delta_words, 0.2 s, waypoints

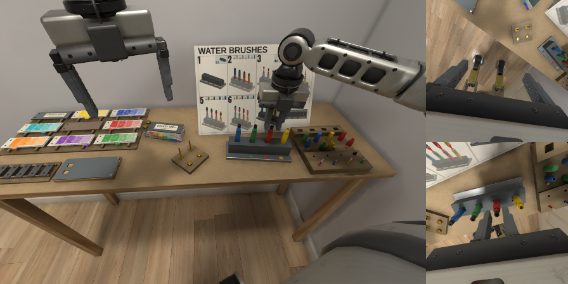R 174 327 398, 0 100 0, 100 0 -6, 23. L -135 157 256, 0 100 0, 91 0 41, 110. Camera 449, 0 71 71, 100 0 0

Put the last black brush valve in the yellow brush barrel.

R right 1 up 9 tipaway 0 open 1 L right 0
